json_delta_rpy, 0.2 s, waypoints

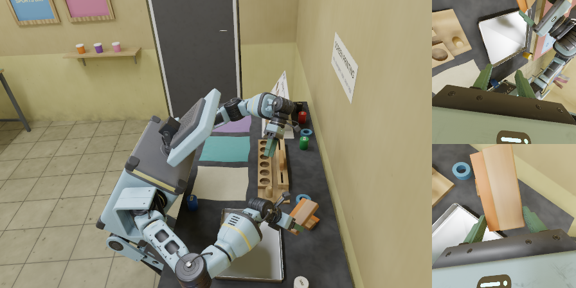R 628 -189 142, 57 33 -76, 70 -67 24, 75. L 544 56 294, -27 -56 -79, -33 -71 62, 50. Base. Camera 518 -1008 1112, -15 80 -58, 99 12 -9

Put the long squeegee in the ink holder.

{"right": {"position": {"x": -3.6, "y": 13.2, "z": 5.0}, "rotation": {"roll": -1.2, "pitch": -3.4, "yaw": 7.1}, "grip": 0.59}, "left": {"position": {"x": 0.7, "y": 0.1, "z": 0.1}, "rotation": {"roll": 0.3, "pitch": -0.3, "yaw": -0.4}}, "base": {"forward": 0.1, "left": -0.1, "turn_left": 0.0}}
